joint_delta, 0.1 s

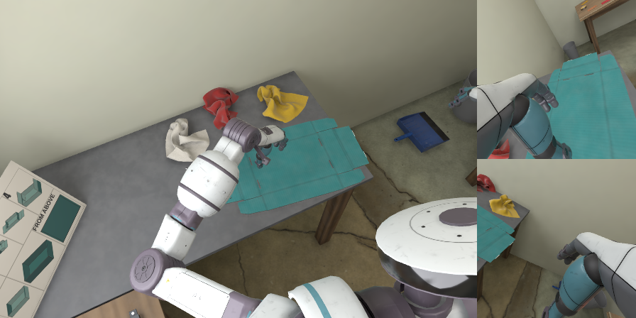R joints 26 147 -32 129 63 0 72, 536 -492 1032, 0 0 -100, 100 0 0, 119, tips 21 -13 152, 30 130 154, 6 130 155. L joints 80 42 -52 108 70 -69 -9, 705 82 866, 0 0 -100, -49 87 0, 81, tips 21 -7 153, 30 -107 154, 6 -108 154. Torso joints 404. Base. Camera 47 354 2007, 51 -12 -85, -29 -96 -4

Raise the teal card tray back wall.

L492492492455554510375493t500496500i500504500m500504500 B500500500
